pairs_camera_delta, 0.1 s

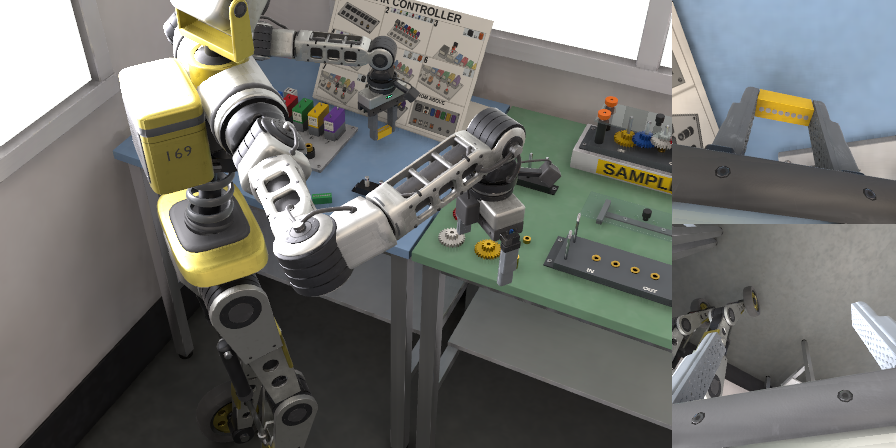R 219 40 1266, 4 75 67, 38 60 -70, 110. L 111 -224 2037, 4 75 66, -80 42 -43, 43. Base. Camera 1232, -4 -75 -67

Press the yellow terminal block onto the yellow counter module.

R: position x=+0 y=+0 z=+0 | L: position x=-36 y=-34 z=-14 rotation rx=-0.2 ry=-4.1 rz=-3.6 grip=-10 | base forward=+0 left=+0 turn_left=+0.0
